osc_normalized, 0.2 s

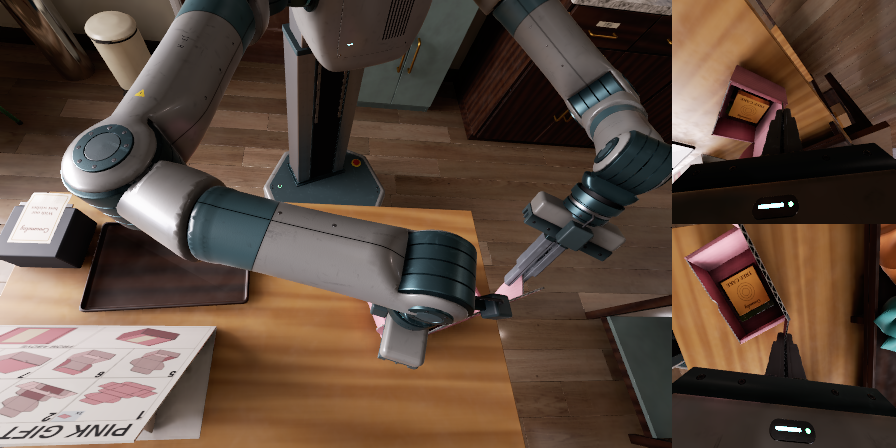R 689 -233 965, 11 8 -99, 76 -65 3, 2. L 703 34 955, 29 -35 -89, 81 58 4, 2. Base. Camera 683 -393 1482, -36 26 -90, 40 91 11

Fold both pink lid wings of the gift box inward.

[-0.025, 0.025, -0.001, 0.008, -0.005, -0.199, 0.95, -0.026, -0.021, -0.001, -0.009, -0.003, 0.192, 0.95, 0.000, 0.000, 0.000]
